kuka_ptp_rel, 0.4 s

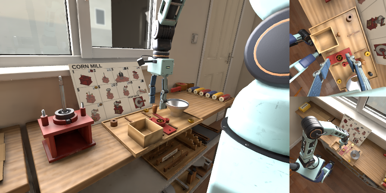R joints 27 23 -8 122 5 35 -103, 362 -221 137, 0 0 -100, 90 -44 0, 62. Torso joints 331. Base. Camera 101 312 358, 49 -81 -32, -84 -53 5

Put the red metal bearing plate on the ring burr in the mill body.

PTP_REL {A1 5.44, A2 6.46, A3 2.59, A4 -0.46, A5 -0.07, A6 -6.27, A7 -9.50}
